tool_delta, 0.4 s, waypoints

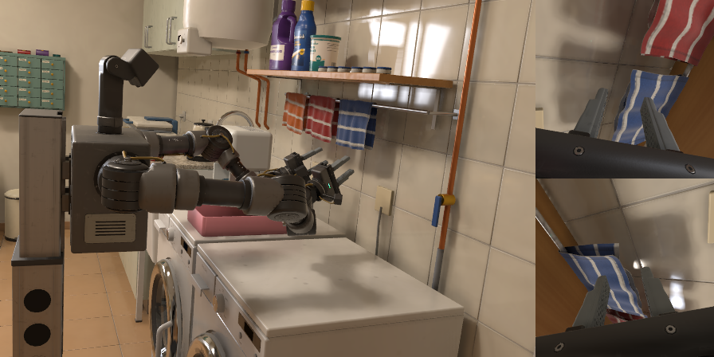R 270 237 1621, 70 -51 50, 41 86 29, 39. L 205 238 1790, 82 -51 25, -49 -86 -15, 41. Base. Camera 1375, 2 18 98, 100 -8 0

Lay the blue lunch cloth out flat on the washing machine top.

R503509543519510493500 L511486541481501501500 B500500500
